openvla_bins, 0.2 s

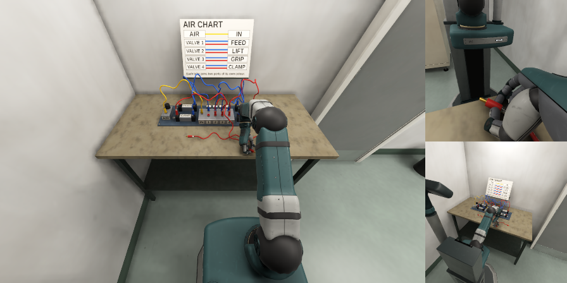R 212 58 781, 47 81 35, -64 59 -50, 0, tips 18 37 104, 19 58 107, 6 44 64. Base. Head 0 49. Camera 1473, 0 -66 -75

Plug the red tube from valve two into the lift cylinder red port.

129 119 117 128 128 128 0 128 126 129 128 128 128 128 129 127 128 128 128 128 128
